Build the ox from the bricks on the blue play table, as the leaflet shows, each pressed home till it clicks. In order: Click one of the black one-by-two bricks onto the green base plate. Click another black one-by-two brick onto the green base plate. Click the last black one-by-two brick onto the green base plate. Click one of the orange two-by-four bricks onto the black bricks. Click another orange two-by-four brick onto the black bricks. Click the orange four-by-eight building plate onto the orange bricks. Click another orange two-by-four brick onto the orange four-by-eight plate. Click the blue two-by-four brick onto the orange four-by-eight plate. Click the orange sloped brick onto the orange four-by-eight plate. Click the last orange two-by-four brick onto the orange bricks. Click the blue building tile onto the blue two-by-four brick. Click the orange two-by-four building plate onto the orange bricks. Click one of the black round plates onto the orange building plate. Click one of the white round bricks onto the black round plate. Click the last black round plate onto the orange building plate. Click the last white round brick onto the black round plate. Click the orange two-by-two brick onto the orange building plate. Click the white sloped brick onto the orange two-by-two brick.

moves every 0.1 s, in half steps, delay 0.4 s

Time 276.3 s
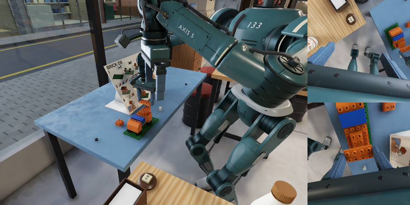C530 R491616444502600500414502551063e517559514 L499560369500600500478500598110e557537331

R501500502
hold
hold
hold
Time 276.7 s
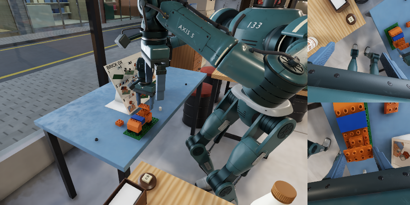C530 R491619444502600499414502551063e517560514 L499560369500600500478500598110e557537331

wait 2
R499502498500502497500
hold
R499504498
R500504500
R500506500
hold
R500504500
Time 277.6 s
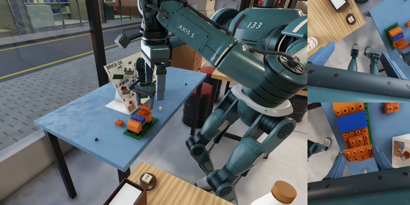C530 R490619444503600499414503551063e517560514 L499560369500600500478500598110e557537331

hold
hold
hold
R499500498
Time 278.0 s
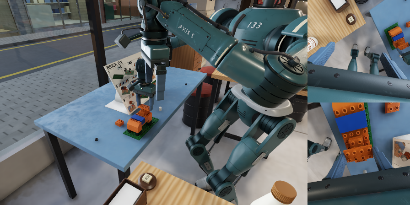C530 R490620444503600499414503551063e517561513 L499560369500600500478500598110e557537331

R498502497
hold
R500502500
hold
hold
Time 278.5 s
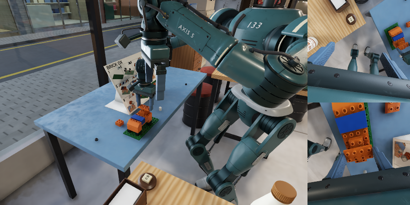C530 R490620444503600499414503551063e517561513 L499560369500600500478500598110e557537331

hold
hold
hold
R502500499
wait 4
R500502500
hold
R500504500
R500506500
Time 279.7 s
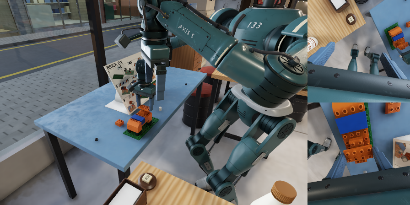C530 R490621444503600499414503551063e517561513 L499560369500600500478500598110e557537331

R500508500
R500510500
R500512500
R500514500
R500516500
R500516500
R500516500
R500518500
R501522502
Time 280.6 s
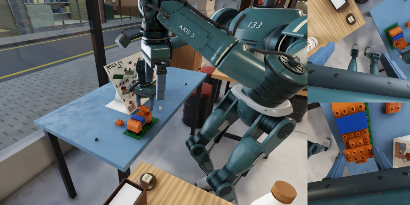C530 R490622444503600499414503551063e517561513 L499560370500600500478500598110e557537331

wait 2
R500518500
R500514500
R500512500
R500508500
R500504500
R500500500
R500498500
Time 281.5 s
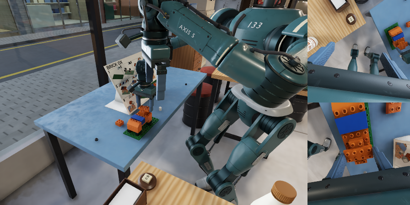C530 R490622444503600499414503551063e517561513 L499560369499600500478500598110e557537331

R500494500
hold
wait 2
R500500500
R500502500500500500515
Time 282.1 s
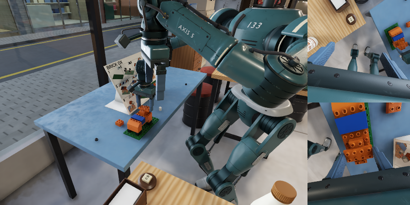C530 R490621444503600500414503551063e517561513 L499560369500600500478500598110e557537331

hold
hold
hold
hold
hold
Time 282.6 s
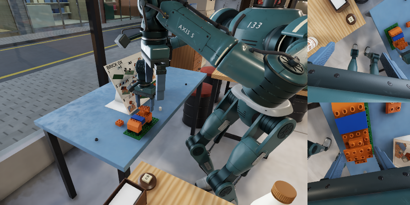C530 R490621444503600500414503551078e517561513 L499560369500600500478500598110e557537331

R500486500
R501472504498500501497
R505458519500500503507
R512458539501502502490
R520470561500502500494
R527490580500502500489
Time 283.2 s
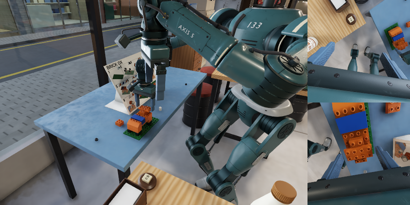C530 R490618444503600499414503551076e517560514 L499560369500600500478500598110e557537331

R530504591
R530506591500502500494
R531506588
R531508588500502497495
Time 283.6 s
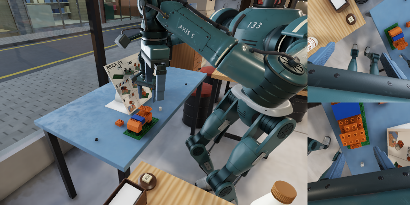C530 R494612453502600499415502552068e519557522 L499560369500600500478500598110e557537331

R533510588500504497500
R536510588500504500496
R541512585
R541512582500504500496
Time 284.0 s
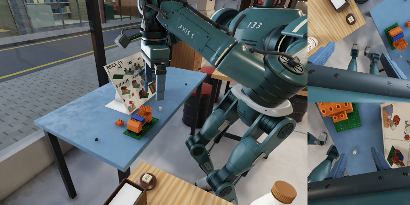C530 R501614475502600499415502553053e531554543 L499560369500600500478500598110e557537331

R543512581
R544510582502504499496
R546512581502504499500
R546514581500504500496
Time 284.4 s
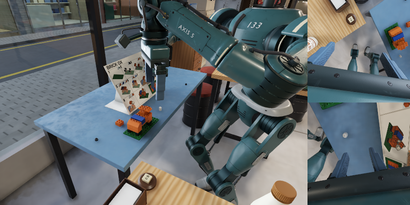C530 R509616493501600499417502556045e546548557 L499560369500600500478500598110e557537331

R546514581500504500500
R546510581500504500496
R548510581499504498500
R548512581502504499497
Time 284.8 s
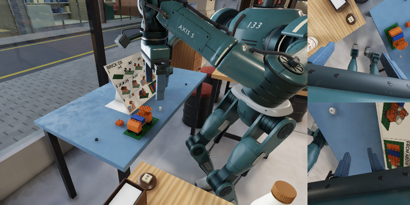C530 R518619510501600499418502558037e561539566 L499560369500600500478500598110e557537331

R547514580502504499500
R546512578500504500496e555458503
R549512579500504500500
R552512576500504500500
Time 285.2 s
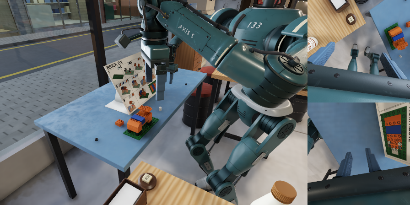C530 R527621525502600498420502560030e572530569 L499560369500600500478500598110e557537331

R558514571
R563514565500502500500
R570518560500504500500
R572520556500504500497e531476491
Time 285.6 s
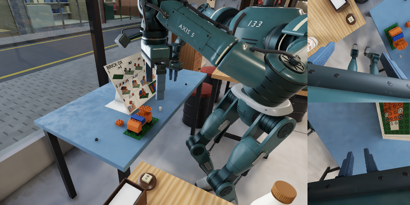C530 R539624543502600499422502562026e586519569 L499560369500600500478500598110e557537331

R572520556
R567522554500502500500
R554530544
R539536530
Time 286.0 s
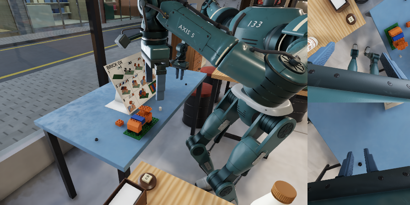C530 R553627556501600499423502564025e593512567 L499560369500600500478500598110e557537331

R521534517
R509526508
R502514503502502499500
hold
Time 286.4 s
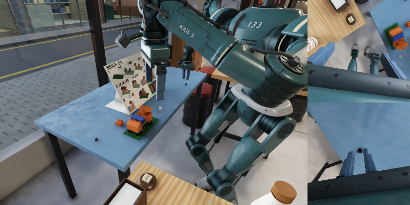C530 R565633566501600498424502565023e593512567 L499560369500600500478500598110e557537331

hold
hold
R500506503500500500496
R500512503500500500492
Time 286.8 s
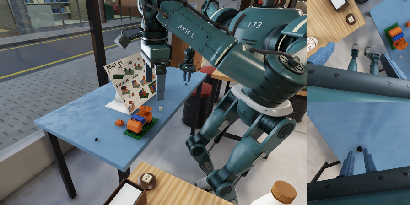C530 R566637567502600499424502565023e591514568 L499560369500600500478500598110e557537331

R498520504
R497522502
R498518501
R500514500
hold
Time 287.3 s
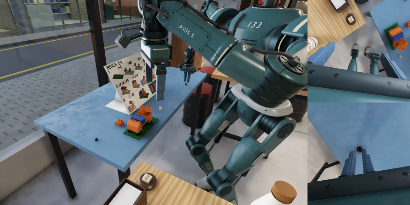C530 R566639567502600499424502565015e590516568 L499560369500600500478500598110e557537331

R500502500
hold
hold
hold
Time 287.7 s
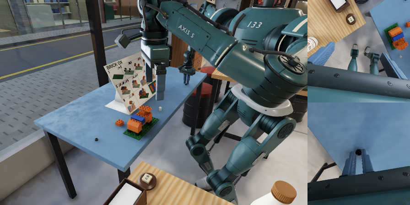C530 R566642567502600499424502565015e587518569 L499560369500600500478500598110e557537331

R501502502
R501504502
R501504502
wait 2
R501504502500498500485
hold
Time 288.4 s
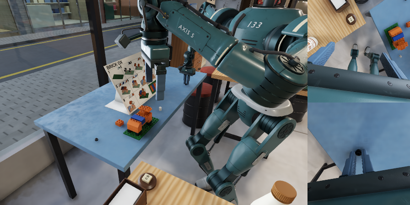C530 R566642568502600499424502565015e587518569 L499560369500600500478500598110e557537331

R501504502500500500500
hold
hold
hold
hold
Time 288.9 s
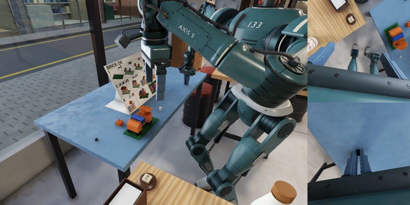C530 R566642568502600499424502565008e587518569 L499560369500600500478500598110e557537331

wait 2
R498490501e514494499
R496474498
R489452489
R481438479
R462442464500498500500
R448456449500496500500
R439470441500496500500
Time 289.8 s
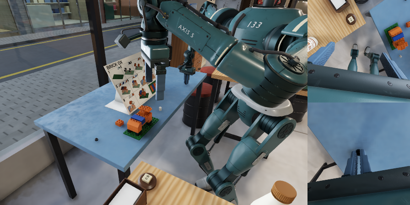C530 R565639567502600499424502565008e591515568 L499560370500600500478500598110e557537331

R436474438500496500500
R437474435e483524508
R440474436500496500500
R443476430500496500500
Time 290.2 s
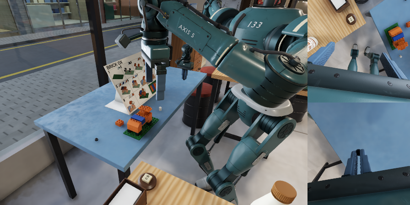C530 R557628559502600499423502564008e593511567 L499560369500600500478500598110e557537331

R446480425500496500500
R450480420500496500500
R454480419
R456480418500496500500
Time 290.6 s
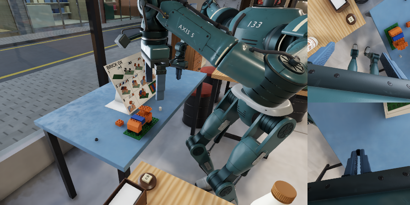C530 R544622546502600500421502562008e589516568 L499560369500600500478500598110e557537331

R456480418
R459482418498496501500
R460482417497496500500
R462482416500496500500
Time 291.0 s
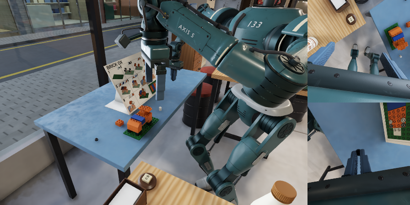C530 R535618531502600500420502560008e581523569 L499560369500600500478500598110e557537331

R462482416500496500500
R462482418
R462480418500498500500
R463482417500496500500e422538452
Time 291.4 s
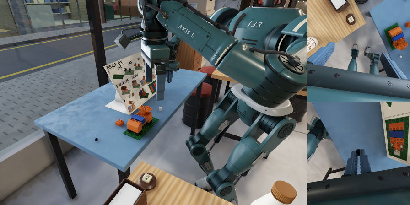C530 R525614511502600499418502557008e564536567 L499560369500600500478500598110e557537331

R465488416
R465490416500496500500
R465494413
R465496413
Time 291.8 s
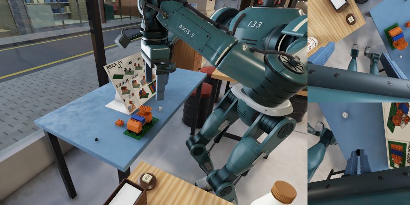C530 R517610494502600500417502556008e548546558 L499560369500600500478500598110e557537331

R468498413498498501500
R468498411e442516423
R468500411500498500500
R467504412500498500500
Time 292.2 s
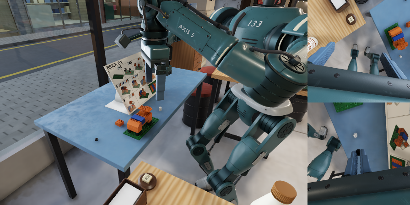C530 R509608476503600500416502554008e532553544 L499560369500600500478500598110e557537331

R469512418
R473526433498498501500
R479534450
R485532468
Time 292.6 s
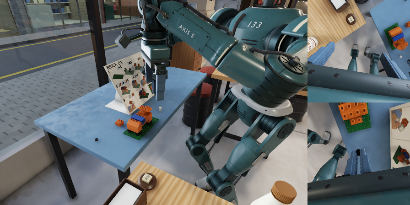C530 R503608459503600500415502553008e524556531 L499560369500600500478500598110e557537331

R491524482
R497514492
hold
hold
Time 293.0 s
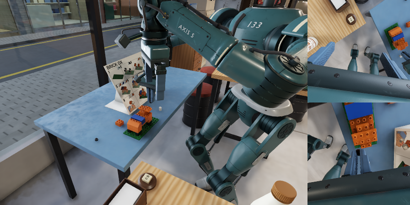C530 R497613444503600499414503552008e518560515 L499560369500600500478500598110e557537331

hold
R500502500
hold
R501504502
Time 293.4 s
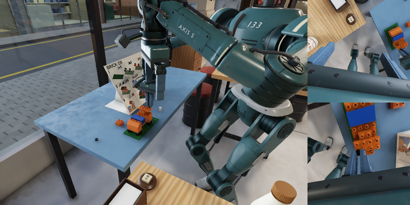C530 R496616443502600499414502552008e518561514 L499560369500600500478500598110e557537331

R501506502
hold
R500504500
hold
R501502502
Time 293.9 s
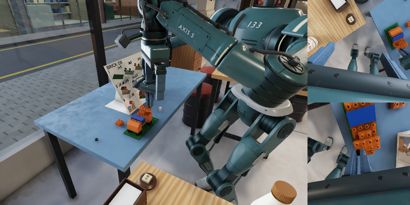C530 R497616443502600499414503552008e518561515 L499560369500600500478500598110e557537331

R501502502
hold
hold
hold
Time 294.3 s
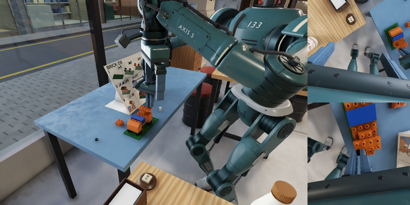C530 R497617443502600499414503552008e518561515 L499560369500600500478500598110e557537331

R499500498
hold
hold
hold
hold
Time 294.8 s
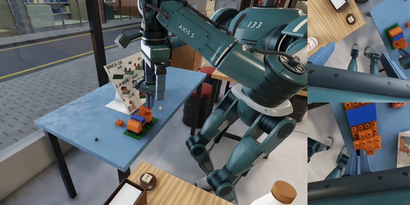C530 R497617443502600499414503552008e518561515 L499560369500600500478500598110e557537331

hold
R500500497
R499502498
R500502500
R501504502
hold
R502506499
R502508499
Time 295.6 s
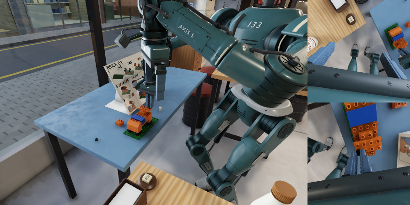C530 R497617442502600499414502552008e518561514 L499560369500600500478500598110e557537331

R502510499
R500510500
hold
hold
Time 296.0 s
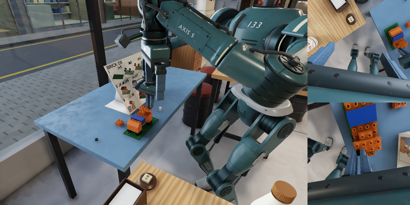C530 R497618442502600499414502552008e518562514 L499560369500600500478500598110e557537331

hold
R500508500
R500510500
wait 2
R499508498
R499504498
hold
R502500499
R502498499
hold
